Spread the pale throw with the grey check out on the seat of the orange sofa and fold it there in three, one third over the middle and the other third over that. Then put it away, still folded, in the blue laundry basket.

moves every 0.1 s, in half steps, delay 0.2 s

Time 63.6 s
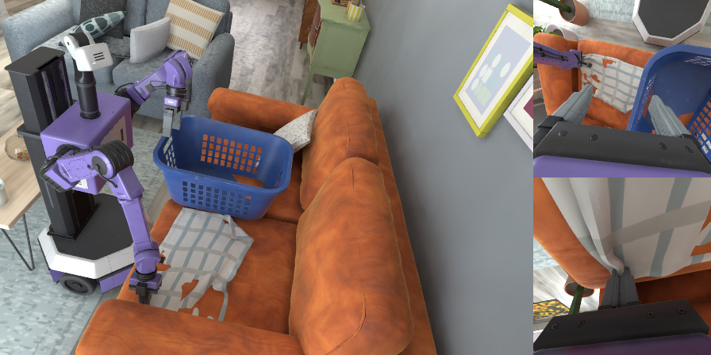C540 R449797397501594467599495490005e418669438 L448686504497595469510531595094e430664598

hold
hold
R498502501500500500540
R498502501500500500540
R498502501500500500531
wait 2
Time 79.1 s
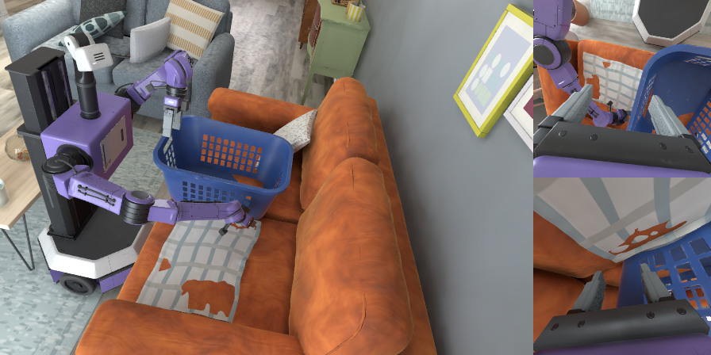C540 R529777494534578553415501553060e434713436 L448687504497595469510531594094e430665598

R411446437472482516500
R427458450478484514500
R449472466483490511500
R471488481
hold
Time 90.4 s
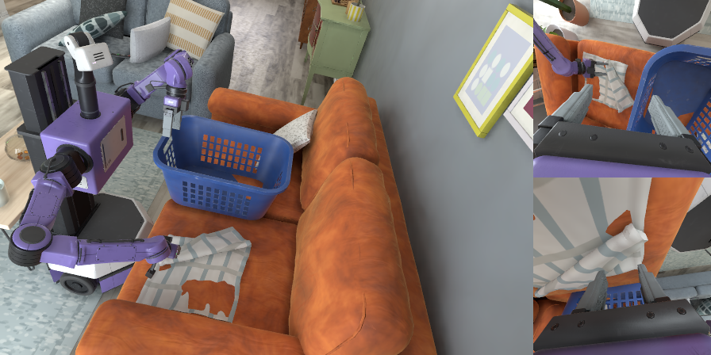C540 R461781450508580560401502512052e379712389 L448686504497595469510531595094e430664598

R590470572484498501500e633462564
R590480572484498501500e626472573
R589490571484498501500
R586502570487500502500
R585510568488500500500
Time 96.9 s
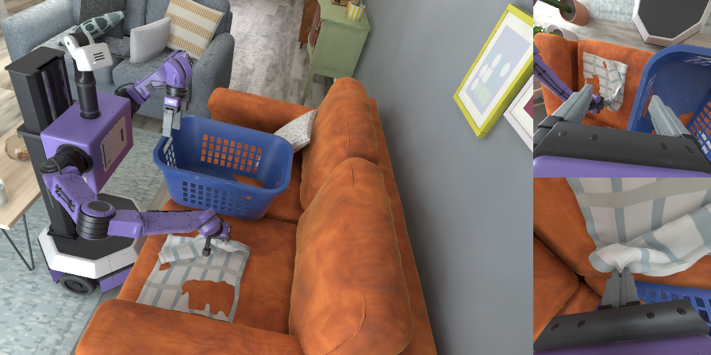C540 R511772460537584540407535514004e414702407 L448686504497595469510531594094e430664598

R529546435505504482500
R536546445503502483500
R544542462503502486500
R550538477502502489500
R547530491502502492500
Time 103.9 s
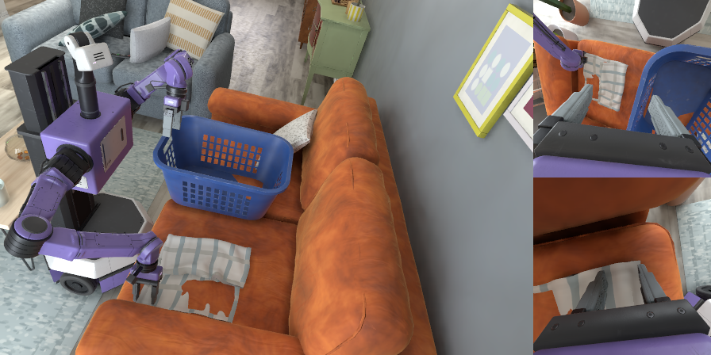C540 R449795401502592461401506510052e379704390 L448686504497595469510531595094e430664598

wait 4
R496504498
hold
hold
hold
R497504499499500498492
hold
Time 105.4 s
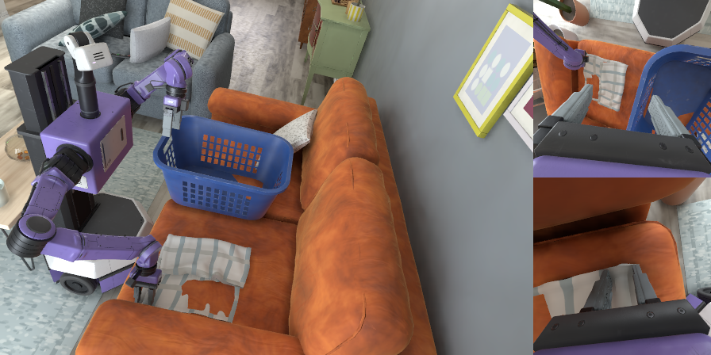C540 R448798400502592461401506509037e381704390 L448686504497595469510531594094e431664598

R499504498501500497492
hold
R498504497500500500492
hold
R498504497499502498494
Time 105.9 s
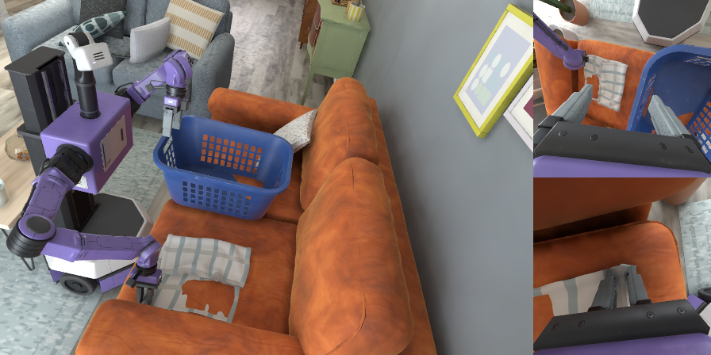C540 R448798400502592461401506509022e380704390 L448686504497595469510531594094e430664598

hold
R496504498499500498497
Re517500503
R496504498500500500500
hold
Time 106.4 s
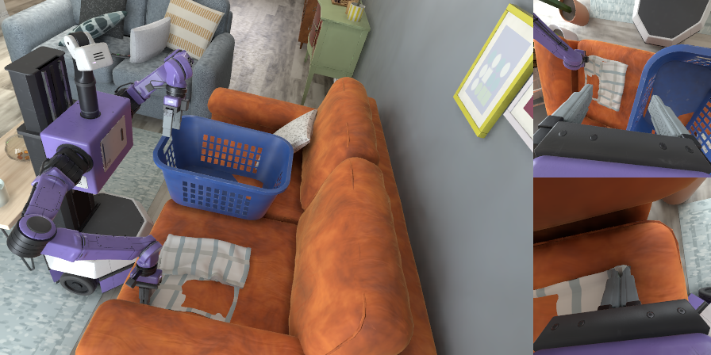C540 R449798400502592460401507510005e381704390 L448686504497595469510531594094e430664598

R496504498500500500497
R496504498500500500500
hold
hold
R498490508
R500476522
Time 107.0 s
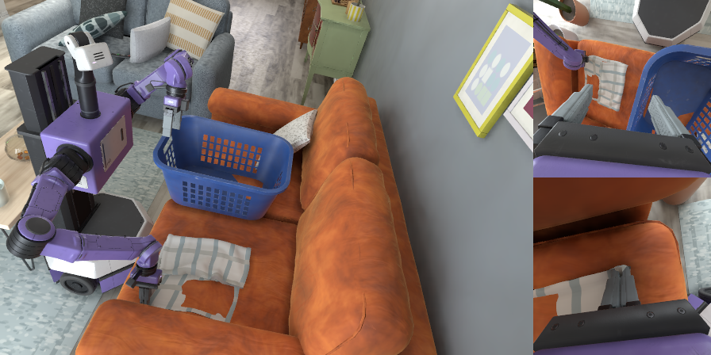C540 R449798400502592461401507509004e380705390 L448686504497595469510531594094e431664598

R501454538
R502440551
R504436562502500499500
R507440569
R510448577e561448532
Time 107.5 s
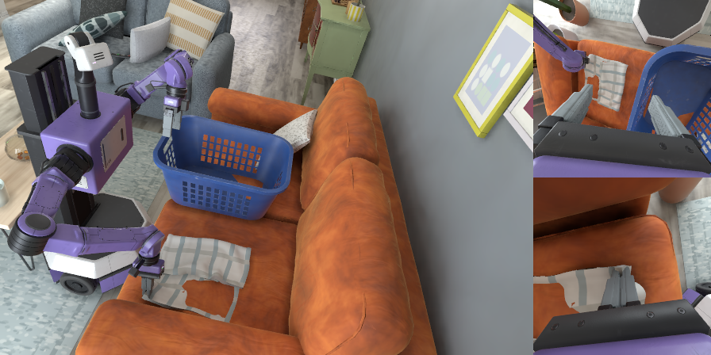C540 R450790407503592461401507509004e381702391 L448686504497595469510531595094e431664598

R513456585501500502500e575446542
R514466594e582450549
R516474597503500501500
R516482597
R516490597
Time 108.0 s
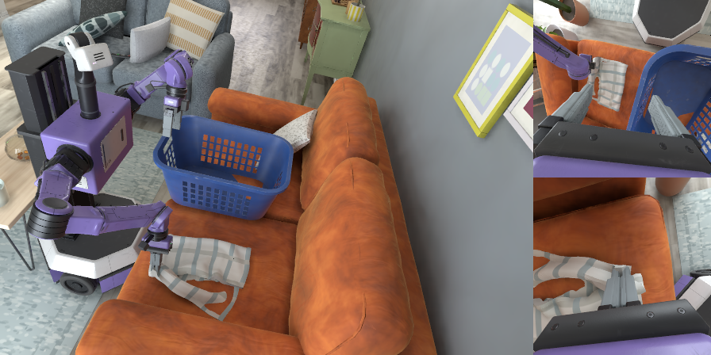C540 R453780426502592461401507509004e392691397 L448686504497595469510531595094e430664598

R515500596504500499500e580480564
R514508594e577494562
R511518591
R508526585
R503534574
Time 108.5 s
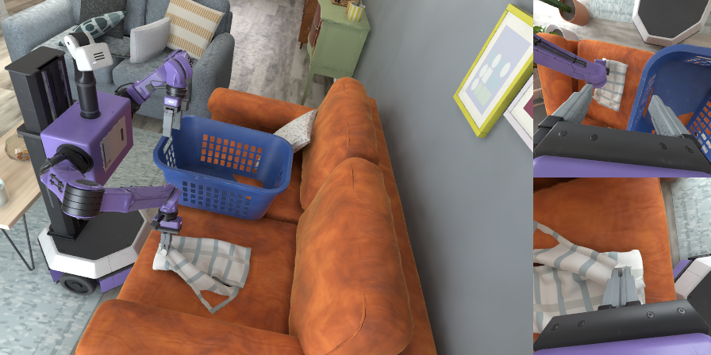C540 R456779447502593462401506509004e408683410 L448686504497595469510531595094e430664598

R498542563503500498500
R495544547e543532536
R493540533e534534526
R495528518
hold
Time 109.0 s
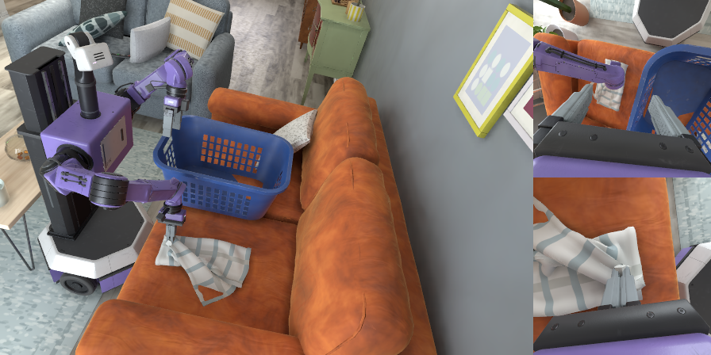C540 R457787462503593463401507510004e420684423 L448687504497595469510531595094e430664598

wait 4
R498500501
hold
hold
R500502500500500500540
R500502500500500500540
R498502501500500500540
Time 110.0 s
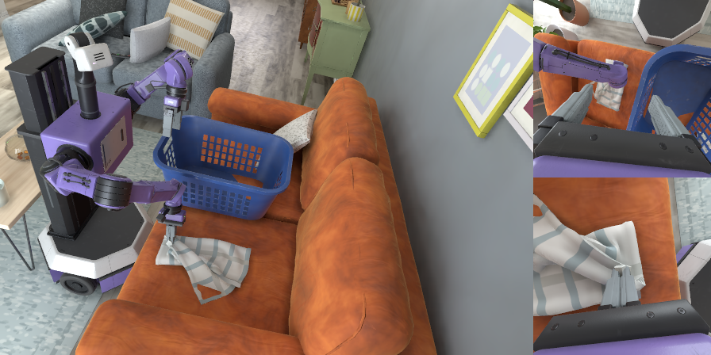C540 R457789463503593464401507510004e422686424 L448686504497595469510531595094e430664598

R498500501500500500515
hold
hold
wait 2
R497492499
R500474500502500499500
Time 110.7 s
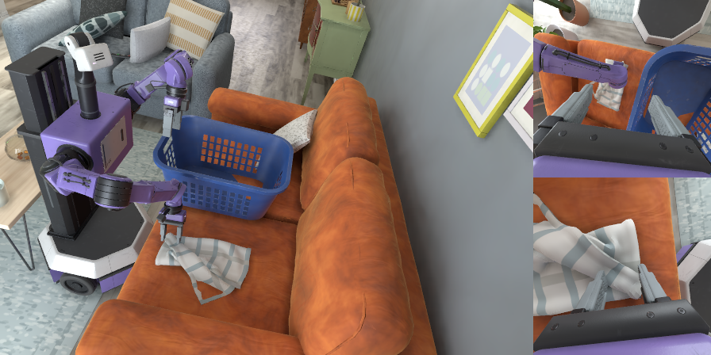C540 R457789464503593464401507510052e422686424 L448686504497595469510531595094e430664598

R507452493504500499500
R522432479509500499500
R541428457509500499500e462494453
R561440436509502499500e465510451
R573458419509502499500e477524458
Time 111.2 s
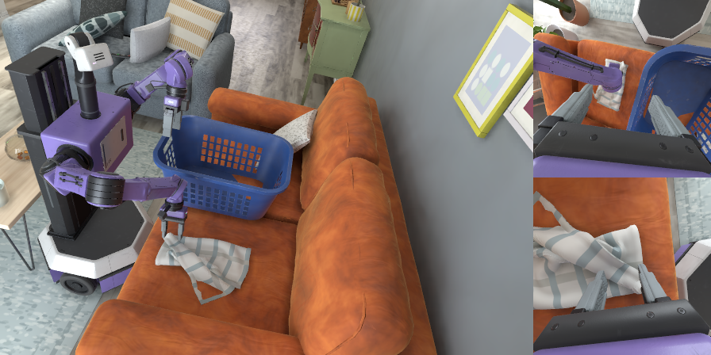C540 R460780461503594467401507510052e418683421 L448686504497595469510531594094e430664598

R581472411508502497500e486530468
R580484410506502498500e497532478
R575496410506502498500e508536487
R573510411504502499500e516540495
R568522415504502499500
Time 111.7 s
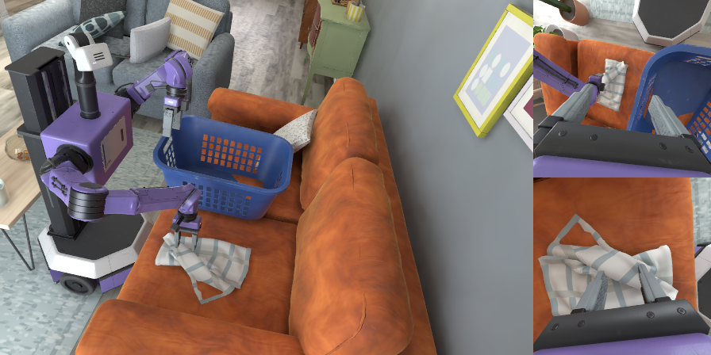C540 R476771443503596474401507512052e411686411 L448686504497595469510531594094e430664598

R565528417504502499500
R563530421
R557530429503500498500
R547526443503500498500
R530518461
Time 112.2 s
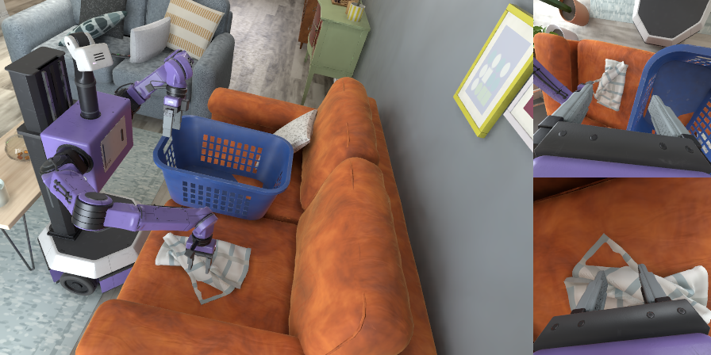C540 R492776424502597478401505513052e413693409 L448686504497595469510531595094e430664598

hold
hold
R498502501
hold
hold
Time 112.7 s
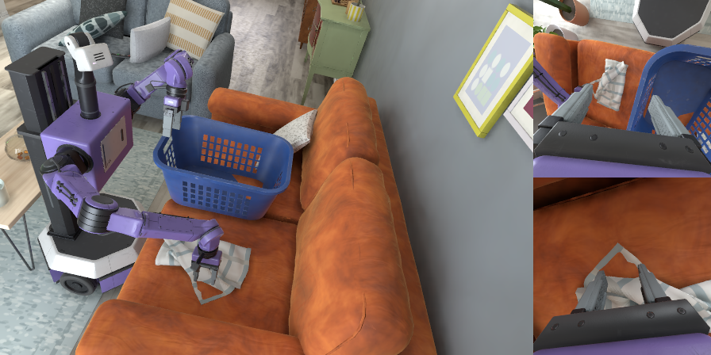C540 R497779418503598479401506513052e416697410 L448686504497595469510531595094e430664598

R498514494500504500500
R500528486503508501500
R502550475506514501500
R505562468507518503500e532556520
R504568469507518503500
R501566473506514501500
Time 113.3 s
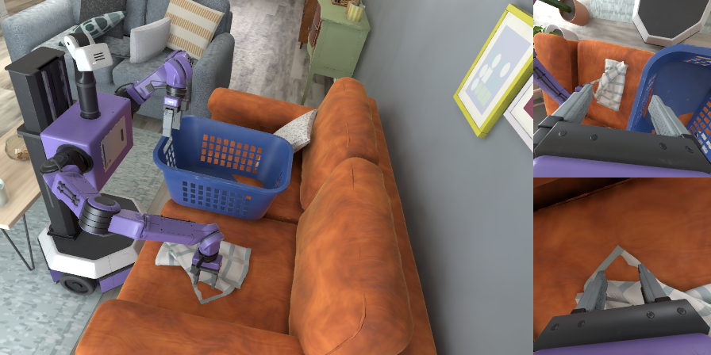C540 R498783416502598480402505518052e417699411 L448686504497595469510531595094e430664598

R500556481504508499500
R499542491502504499500
R496524498
R496510501
hold
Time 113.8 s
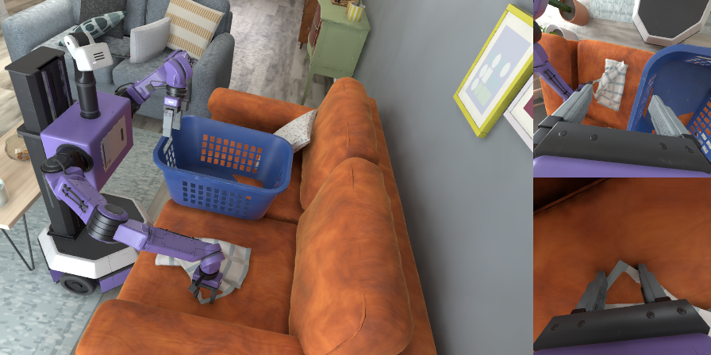C540 R499797410498599485404502527052e420708413 L448687504497595469510531595094e431664598

hold
R496506501
R496504501
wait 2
R496504501500500500492
hold
R497504499500500500492
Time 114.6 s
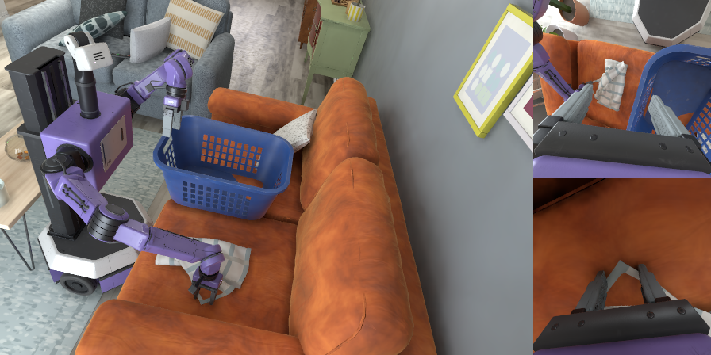C540 R499797410498599485404503527052e421708413 L448686504497595469510531595094e431664598

R497502499499500498492
R497502499499500498492
R497502499499500498492
R497502499500500500492
R496502501500500500492
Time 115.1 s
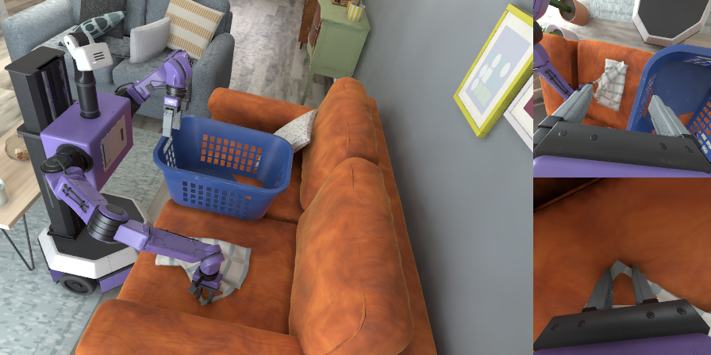C540 R499797410498599485404503527029e421708413 L448686504497595469510531595094e431664598

R496502501500500500492
R496502501499500498492
R496502501498500501493
R496502501498500501494
hold
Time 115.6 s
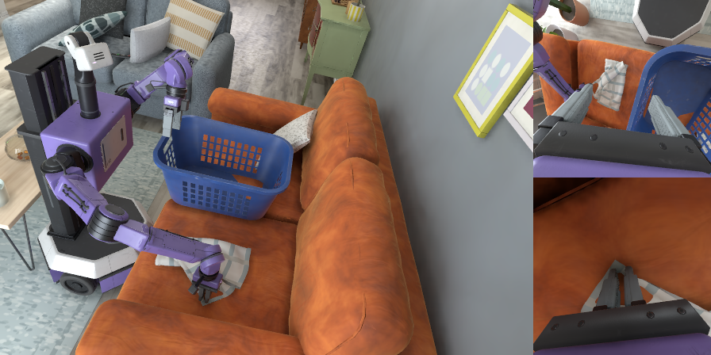C540 R499798410499599485404503527009e421708413 L448686504497595469510531595094e431664598

R496502501500500500497
hold
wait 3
R497494499
R500488500501502504500
R503482501500502507500
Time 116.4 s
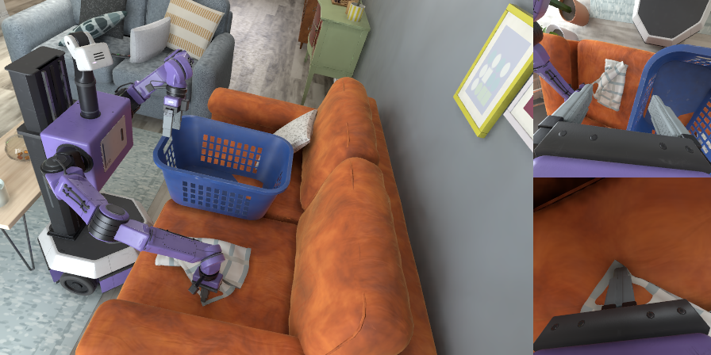C540 R499798410498599485404502527000e421708413 L448686504497595469510531595094e431664598

R502482503
R499486503501500504500
hold
hold
hold
